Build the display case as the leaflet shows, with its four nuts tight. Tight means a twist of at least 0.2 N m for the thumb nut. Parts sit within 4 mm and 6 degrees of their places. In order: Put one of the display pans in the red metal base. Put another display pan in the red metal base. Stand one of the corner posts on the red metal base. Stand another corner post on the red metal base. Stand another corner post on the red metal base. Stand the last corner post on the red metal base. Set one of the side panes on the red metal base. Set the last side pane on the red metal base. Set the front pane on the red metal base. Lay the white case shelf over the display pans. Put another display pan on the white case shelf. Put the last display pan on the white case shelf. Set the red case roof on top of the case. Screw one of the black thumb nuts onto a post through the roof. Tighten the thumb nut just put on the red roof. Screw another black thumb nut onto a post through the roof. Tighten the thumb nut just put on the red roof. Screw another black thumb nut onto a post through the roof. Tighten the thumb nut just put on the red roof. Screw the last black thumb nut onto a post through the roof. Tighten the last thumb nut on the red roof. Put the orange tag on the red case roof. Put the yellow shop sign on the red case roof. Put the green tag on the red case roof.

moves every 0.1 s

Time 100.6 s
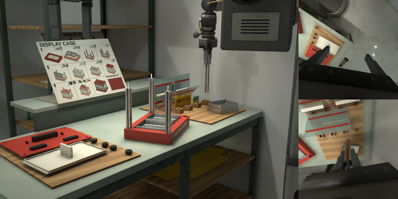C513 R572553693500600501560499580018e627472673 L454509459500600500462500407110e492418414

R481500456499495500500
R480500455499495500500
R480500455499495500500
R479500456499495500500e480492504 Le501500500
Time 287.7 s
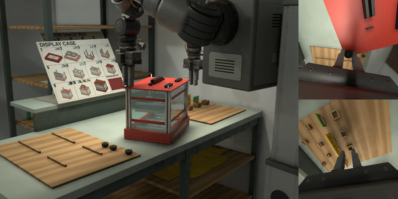C513 R556579690500600500562500422020e604488659 L479559577500600500555500416023e456459528

L500501500500558500500e503496501
L500501500500558500500e504494501
L500501500500559500500e504494501
L500501500500553500500e503495501
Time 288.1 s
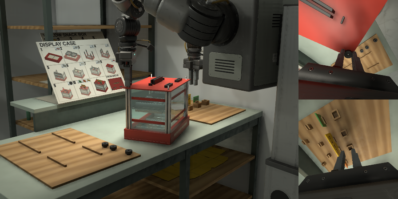C513 R556579690500600500562500422020e604488659 L479559577500600500479500402023e458457528

L500501500500542500500e503496501
L500501500500527500515
L500501500500514500512
hold
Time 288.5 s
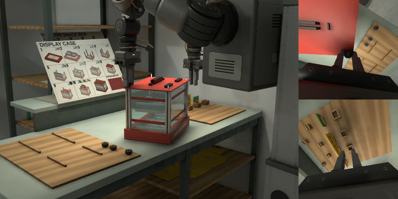C513 R556579690500600500562500422020e604488659 L479559577500600500448500414032e459456529

hold
hold
L500499500
hold
hold
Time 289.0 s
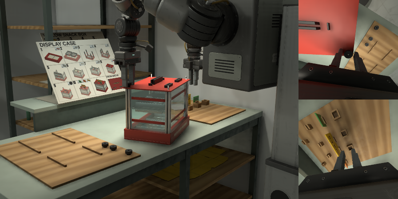C513 R556579690500600500562500422020e604488659 L479559578500600500448500414035e459456529

hold
L500500500500492500500
L500500499500484500500
L501500499500477500500
